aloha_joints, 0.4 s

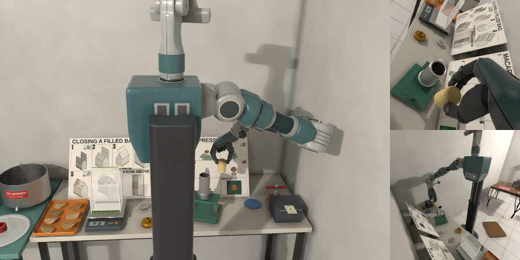R joints 9 67 -27 114 89 -59 -51, 391 -222 1022, 0 -2 -100, 26 97 -2, 30, tips 15 23 124, 24 67 126, 6 68 125, -10 43 56, -22 42 51. Torso joints 897. Base. Camera -869 -4 1688, 92 -7 -38, -7 -100 2
[0.161, 1.172, -0.479, 1.990, 1.554, -1.031, -0.896, 0.31, 0.015, 0.023, 0.124, 0.024, 0.067, 0.126, 0.006, 0.068, 0.125, -0.010, 0.043, 0.056, -0.022, 0.042, 0.051, 0.897, 0.000, 0.000, 0.000]

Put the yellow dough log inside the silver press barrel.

[0.326, 1.019, -0.590, 2.066, 1.503, -1.232, -0.911, 0.16, 0.016, 0.035, 0.122, 0.023, 0.060, 0.124, 0.006, 0.064, 0.124, -0.010, 0.044, 0.056, -0.021, 0.042, 0.051, 0.897, 0.000, 0.000, 0.000]
